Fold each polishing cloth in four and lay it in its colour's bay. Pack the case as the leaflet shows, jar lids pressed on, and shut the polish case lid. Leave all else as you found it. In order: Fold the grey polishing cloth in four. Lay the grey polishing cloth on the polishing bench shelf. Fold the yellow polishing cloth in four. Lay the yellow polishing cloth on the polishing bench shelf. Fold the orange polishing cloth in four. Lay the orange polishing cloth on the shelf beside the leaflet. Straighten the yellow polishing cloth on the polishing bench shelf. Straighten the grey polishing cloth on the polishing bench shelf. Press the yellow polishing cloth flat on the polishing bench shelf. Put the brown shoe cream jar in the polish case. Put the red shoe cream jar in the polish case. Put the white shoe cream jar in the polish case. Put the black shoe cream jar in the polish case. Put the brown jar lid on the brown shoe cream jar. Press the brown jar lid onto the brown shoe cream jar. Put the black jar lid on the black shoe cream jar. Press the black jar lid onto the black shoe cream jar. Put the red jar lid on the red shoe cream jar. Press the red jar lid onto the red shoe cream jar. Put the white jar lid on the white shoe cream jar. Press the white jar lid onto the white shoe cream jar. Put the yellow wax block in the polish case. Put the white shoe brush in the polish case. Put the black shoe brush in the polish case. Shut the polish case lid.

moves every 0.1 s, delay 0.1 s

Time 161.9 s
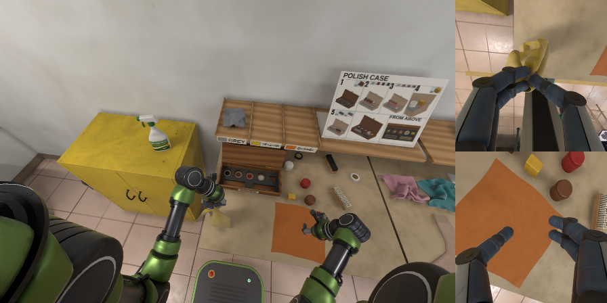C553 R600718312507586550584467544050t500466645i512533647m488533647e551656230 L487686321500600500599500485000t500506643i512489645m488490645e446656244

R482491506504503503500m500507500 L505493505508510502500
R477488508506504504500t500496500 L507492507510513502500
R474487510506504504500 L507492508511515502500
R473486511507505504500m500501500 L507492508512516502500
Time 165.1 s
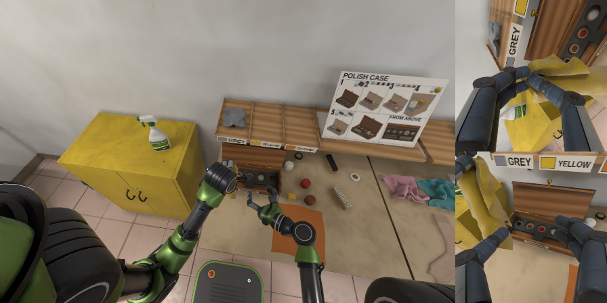C553 R534677331481537591597497522066t500458645i512541647m488541647e555648199 L504660353510553584510584446000t500505643i512490645m488491645e450656255

R490492501 L502495504505504504500
L501497501503502502500
L500498500
R499499499
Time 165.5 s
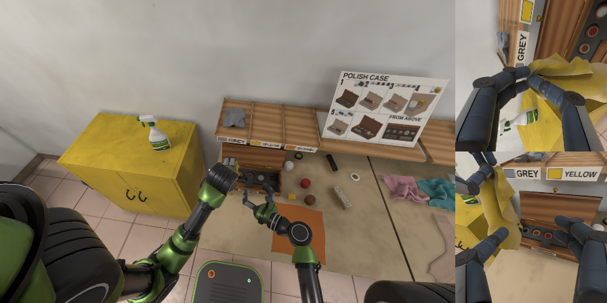C553 R530673332478531592597500523066t500458645i512541647m488541647e557648199 L505658355513547587502588452000t500505643i512490645m488491645e450656255

hold
hold
hold
hold
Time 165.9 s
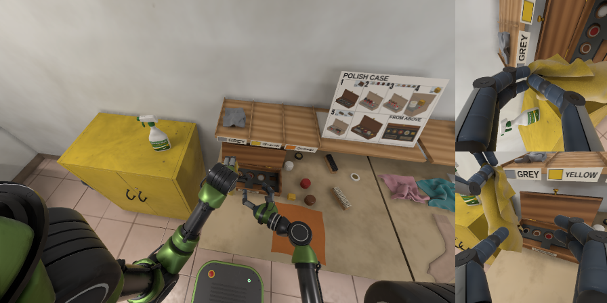C553 R530673332477531592597500524066t500458645i512541647m488541647e557648199 L505658355513547588501588453000t500505643i512490645m488491645e450656255

hold
hold
hold
hold
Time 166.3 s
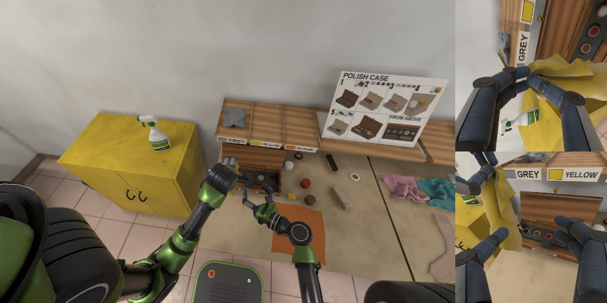C553 R530673332477531592597500524066t500458645i512541647m488541647e557648199 L505658355513547588501588453000t500505643i512490645m488491645e450656255

hold
hold
hold
hold
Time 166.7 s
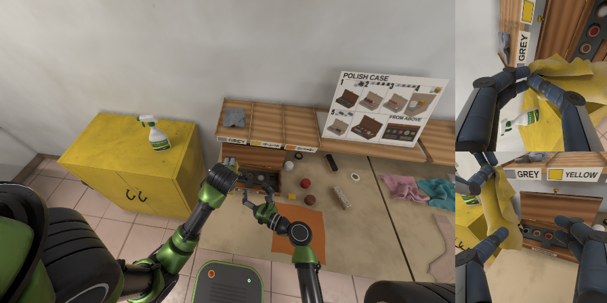C553 R530673332477531592597500524066t500458645i512541647m488541647e557648199 L505658355513547588502588453000t500505643i512490645m488491645e450656255

hold
hold
hold
hold
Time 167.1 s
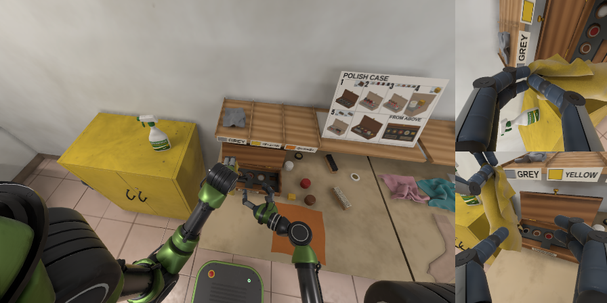C553 R530673332477531592597500524066t500458645i512541647m488541647e557648199 L505658355513547588502588453000t500505643i512490645m488491645e450656255

hold
hold
hold
hold
hold
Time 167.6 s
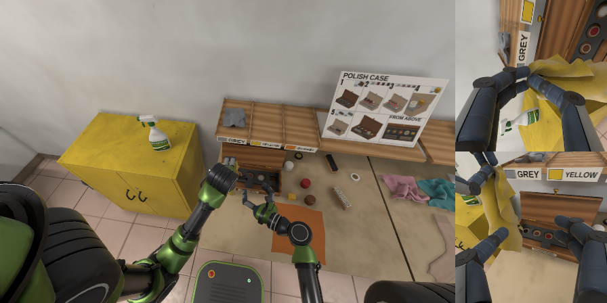C553 R530673332477531592597500524066t500458645i512541647m488541647e557648199 L505658355513547588502588453000t500505643i512490645m488491645e450656255

hold
hold
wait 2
R499501499t500499500i500501500
R499508500499497499500t500496500i500504500m500503500
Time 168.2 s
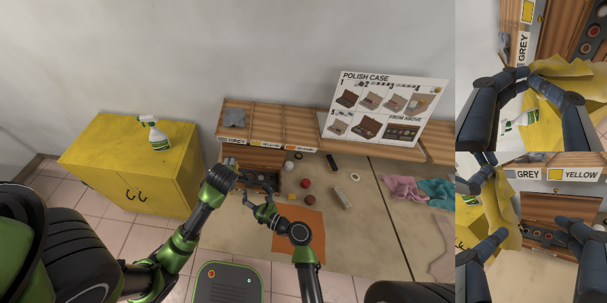C553 R530673332477531592597500524066t500458645i512541647m488541647e557648199 L505658355513547588502588453000t500505643i512490645m488491645e450656255

R498518500497493498500
R497529501494489497500i500503500
R496538501492486497500t500499500i500501500
R496543502491484496500
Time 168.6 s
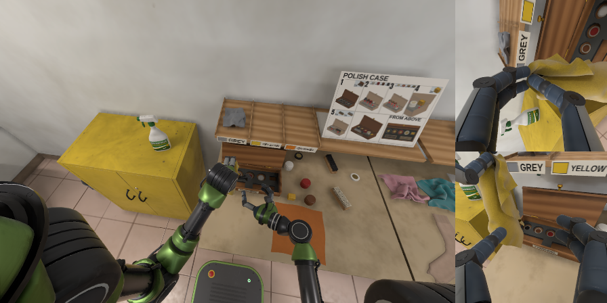C553 R529678332472534590596499529072t500455645i512544647m488543647e556649202 L505658355513547588502588453000t500505643i512490645m488491645e450656255

R496545502490483496500
R494544504490483496500
R491543506491484496500
R485540509492486495500
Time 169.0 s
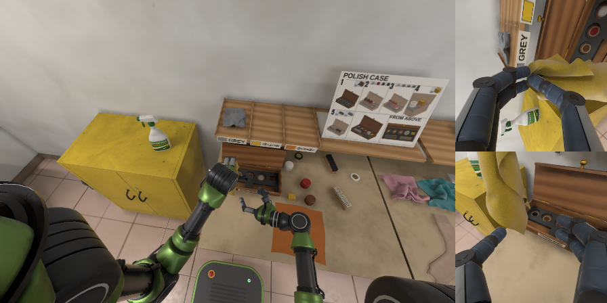C553 R527693333459544580589499546072t500455645i512544647m488544647e555653212 L505658355513547587502588453000t500505643i512490645m488491645e450656255

R479538512493487495500
R474535515493488495500
R471533516494489496500
R474527515495491497500
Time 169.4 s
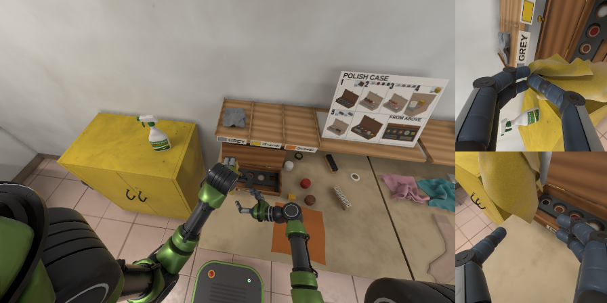C553 R521706336450552569581499559072t500455645i512544647m488544647e557655225 L505658355513547587501588453000t500505643i512490645m488491645e450656255

R480520511496493498500
R488512507
R494505502499498499500
hold
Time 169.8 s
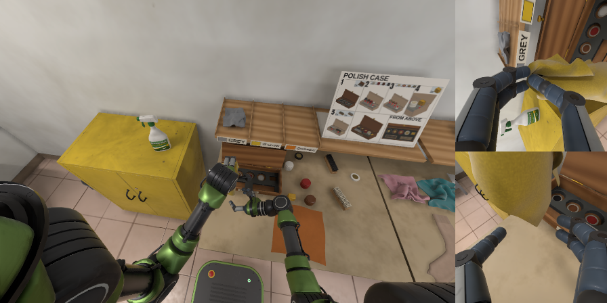C553 R514714340446557562575500566072t500455645i512544647m488544647e558656235 L505658355513547587502588453000t500505643i512490645m488491645e450656254

R499500499
hold
hold
R499500501500503500500
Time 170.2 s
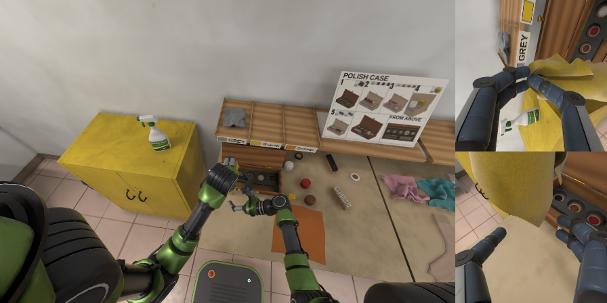C553 R514714341446557562575500566072t500455645i512544647m488544647e558656236 L505658355513547588502588453000t500505643i512490645m488491645e450656255

R499502503501505500500
R498503504501509501500
R497504506502511501500
R496504506502513501500
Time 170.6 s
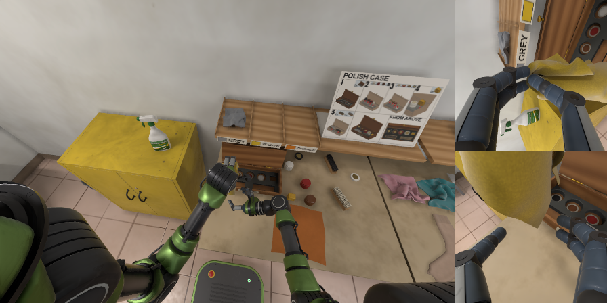C553 R513715342448557564578500563072t500455645i512544647m488544647e558656235 L505658355513547587502588453000t500505643i512490645m488491645e450656254

R496504507502514501500
R496504508502514501500
R497505508502514501500
R497504507502511501500
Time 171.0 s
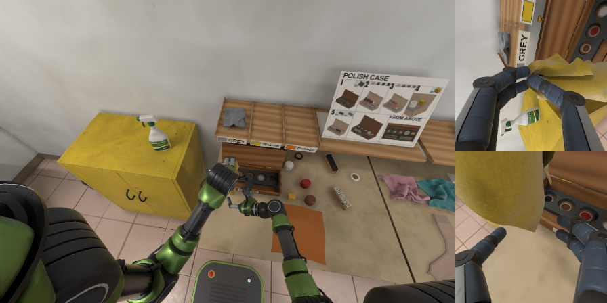C553 R512716345458555572586500551072t500455645i512544647m488544647e559656233 L505658355513547588502588453000t500505643i512490645m488491645e450656255

R498503505502509501500
hold
hold
hold
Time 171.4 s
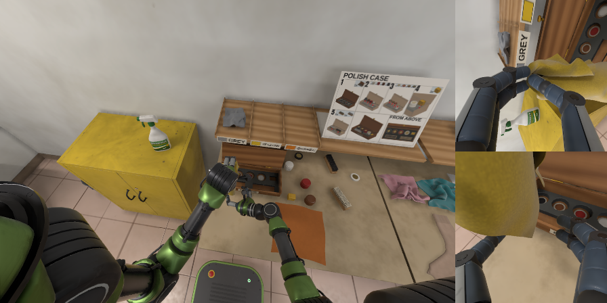C553 R512717347466553577591500541072t500455645i512544647m488544647e559656232 L505658355513547587502588453000t500505643i512490645m488491645e450656254

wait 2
Rt500505500i500495500m500495500
hold
Rt500505500i500495500
Rt500505500i500495500m500495500
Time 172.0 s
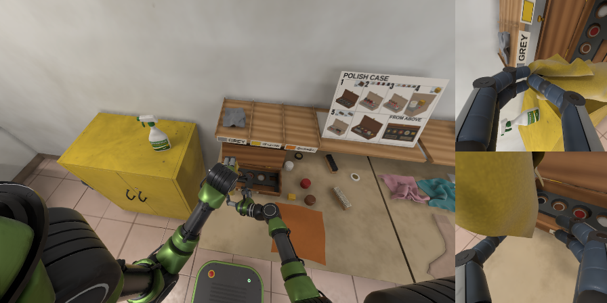C553 R512717347466553578592500540066t500458645i512541647m488541647e559656232 L505658355513547587502588453000t500505643i512490645m488491645e450656254

Rt500505500i500495500m500495500
Rt500505500i500495500m500495500
Rt500505500i500495500m500495500
Rt500505500i500495500m500495500
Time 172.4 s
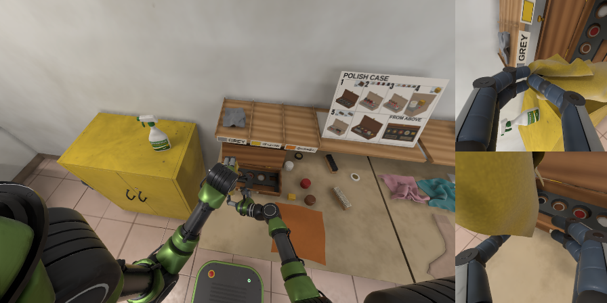C553 R512717347466553578592500540056t500463645i512536647m488536647e559656232 L505658355513547587502588453000t500505643i512490645m488491645e450656255

Rt500505500i500495500m500495500
Rt500505500i500495500m500495500
Rt500505500i500495500m500495500
Rt500505500i500495500m500494500
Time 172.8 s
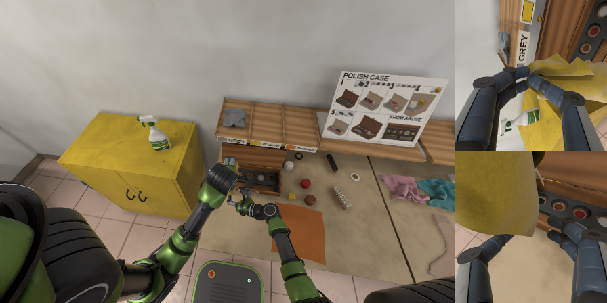C553 R512717347466553578592500540045t500469645i512531647m488530647e559656232 L505658355513547587502588453000t500505643i512490645m488491645e450656254

Rt500505500i500495500m500494500
Rt500505500i500495500m500494500
Rt500505500i500495500m500494500
Rt500505500i500495500m500494500
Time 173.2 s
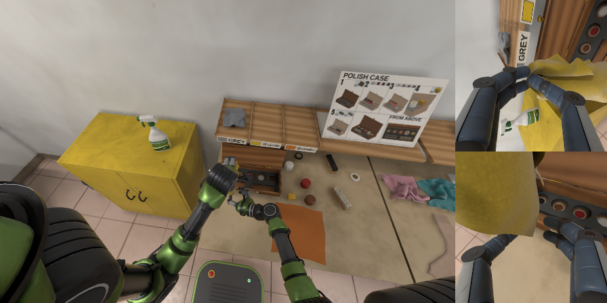C553 R512717347466553578592500540033t500475645i512525647m488524647e559656232 L505658355513547587502588453000t500505643i512490645m488491645e450656255

Rt500505500i500495500m500494500
Rt500505500i500495500m500494500
Rt500505500i500495500m500494500
Rt500505500i500495500m500494500
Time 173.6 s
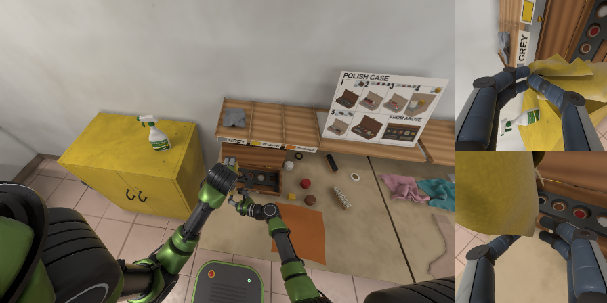C553 R512717347466553578592500540021t500480645i512520647m488517647e559656232 L505658355513547587502588453000t500505643i512490645m488491645e450656255

Rt500505500i500495500m500494500
Rt500505500i500495500m500494500
Rt500505500i500495500m500494500
Rt500505500i500495500m500494500
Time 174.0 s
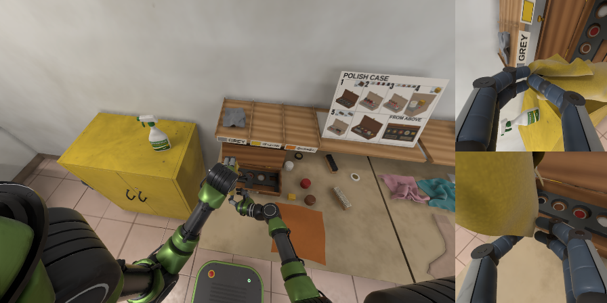C553 R512717347466553578592500540011t500485645i512515647m488512647e559656232 L505658355513547587502588453000t500505643i512490645m488491645e450656255

Rt500505500i500495500m500495500
Rt500505500i500495500m500495500
Rt500505500i500495500m500494499
Rt500505500i500494500
